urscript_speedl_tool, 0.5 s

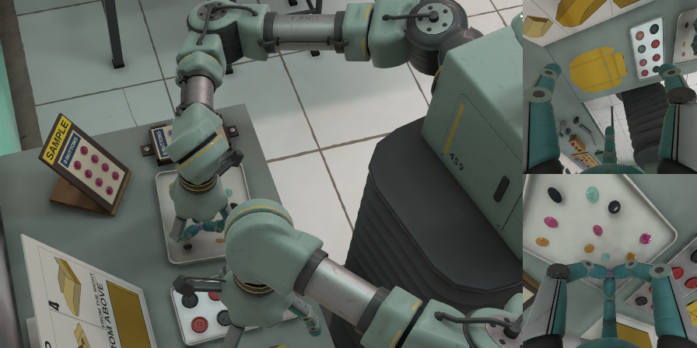R -51 1298 741, 0 100 0, 33 0 -94, 10, tips 0 -13 133, 11 6 133, -12 6 133. L 35 1091 471, 0 100 0, -48 0 88, 142, tips 0 82 147, 71 -41 147, -71 -41 147. Base. Camera 1331, 3 84 55, 100 -4 0

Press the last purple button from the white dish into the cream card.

speedl(in_tool([0.006, -0.194, -0.034, 0.00, 0.01, 0.28]), a=5) # right
rq_move(255) # right
set_thumb([0.000, 0.000, 0.000]) # right
set_index([0.000, 0.000, 0.000]) # right
set_middle([0.000, 0.000, 0.000]) # right
speedl(in_tool([0.000, 0.001, 0.000, 0.00, 0.00, 0.00]), a=5) # left
rq_move(0) # left
set_thumb([0.000, 0.000, 0.000]) # left
set_index([0.000, 0.000, 0.000]) # left
set_middle([0.000, 0.000, 0.000]) # left
set_base([0.000, 0.000, 0.000])
